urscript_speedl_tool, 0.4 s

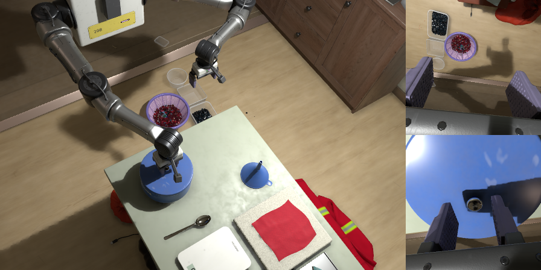R -2 1350 664, 0 100 0, -84 0 -54, 45. L 132 1389 1105, 0 100 0, -84 0 -54, 94. Base. Camera 2227, 8 86 51, 100 -9 0

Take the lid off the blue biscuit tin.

speedl(in_tool([-0.001, 0.003, 0.023, 0.00, 0.00, 0.00]), a=5) # right
rq_move(152) # right
speedl(in_tool([0.000, 0.000, 0.000, 0.00, 0.00, 0.00]), a=5) # left
rq_move(0) # left
set_base([0.000, 0.000, 0.000])
